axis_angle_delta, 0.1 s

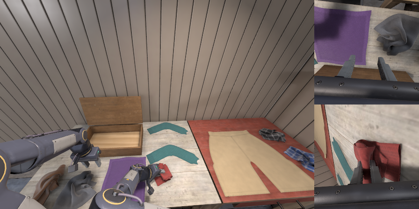R 379 -62 34, 26 -69 -67, -24 63 -74, 14. L 367 310 221, 0 0 -100, 1 100 0, 50. Base. Camera 60 -5 796, 83 -6 -56, -8 -100 0

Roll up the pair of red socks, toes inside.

right position: 0.0 0.0 0.0; rotation: -0.95 -0.09 0.29 0.1; gripper: 2.8
left position: 0.0 0.0 0.0
base: 0.0 0.0 0.0
